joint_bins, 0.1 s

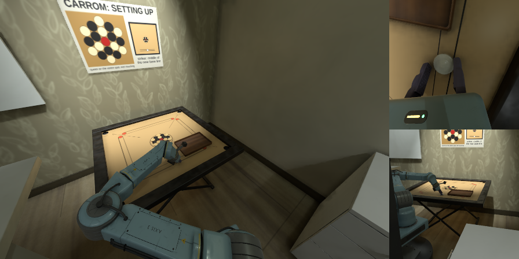R joints -63 78 -87 112 -87 -62 24, 574 39 519, 29 -40 -87, -81 -58 0, 47. Torso joints 122. Base. Camera 23 152 1128, 77 -30 -56, -36 -93 0

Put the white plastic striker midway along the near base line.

128 125 126 126 126 127 126 166 128 128 128 128
